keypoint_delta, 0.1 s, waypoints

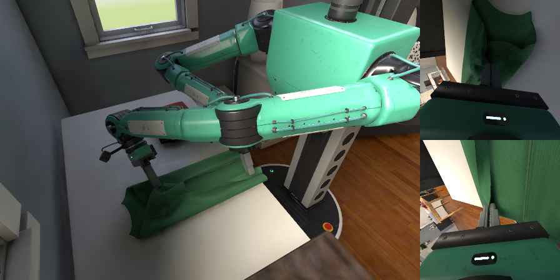R 129 602 516, 30 78 -55, -36 63 69, 4. L -166 594 458, 46 73 -51, -48 68 55, 2. Base. Camera 628, 0 67 74, 100 0 0

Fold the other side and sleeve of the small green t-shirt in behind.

R501500499497504504500498498 L500498504495505503500499498 B500500500
